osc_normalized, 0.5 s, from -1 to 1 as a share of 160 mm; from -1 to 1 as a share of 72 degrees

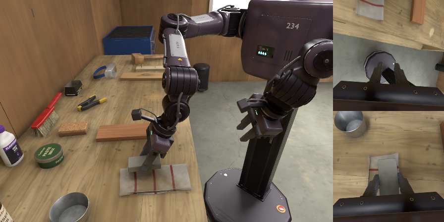R 648 -139 68, 37 -29 -88, -60 -80 0, 45. L 422 58 157, -13 -46 -88, -59 -68 44, 28. Camera 934 250 539, -60 -60 -52, -70 71 -1

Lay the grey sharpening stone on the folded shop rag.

[-0.080, 0.241, -0.109, 0.002, -0.005, -0.048, 0.37, -0.001, 0.003, 0.000, 0.000, 0.000, 0.000, 0.49]
